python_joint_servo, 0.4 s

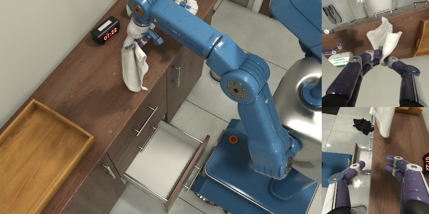R joints 143 1 79 46 -69 -29, 619 -74 967, 5 69 -73, 99 8 15, 46, tips 0 -33 145, 12 30 146, -12 30 146. L joints 153 -8 54 10 -84 -101, 631 135 1134, 25 -8 -97, 27 96 -1, 2, tips 0 25 144, 12 6 144, -12 6 144. Torso joints 556. Camera 213 629 1955, 25 -36 -90, -85 -53 -2
right.servo_j([2.501, 0.023, 1.377, 0.810, -1.196, -0.504])
right.gripper.move(0.046)
right.move_thumb(0.000, -0.033, 0.145)
right.move_index(0.012, 0.030, 0.146)
right.move_middle(-0.012, 0.030, 0.146)
left.servo_j([2.674, -0.133, 0.934, 0.179, -1.461, -1.767])
left.gripper.move(0.002)
left.move_thumb(0.000, 0.025, 0.144)
left.move_index(0.012, 0.006, 0.144)
left.move_middle(-0.012, 0.006, 0.144)
torso.move(0.556)

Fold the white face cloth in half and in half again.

right.servo_j([2.452, 0.092, 1.433, 1.105, -1.231, -0.581])
right.move_thumb(0.000, -0.033, 0.146)
right.move_index(0.012, 0.031, 0.147)
right.move_middle(-0.012, 0.031, 0.147)
left.servo_j([2.665, -0.133, 0.919, 0.177, -1.472, -2.205])
left.gripper.move(0.001)
left.move_thumb(0.000, 0.024, 0.144)
left.move_index(0.012, 0.007, 0.144)
left.move_middle(-0.012, 0.007, 0.143)
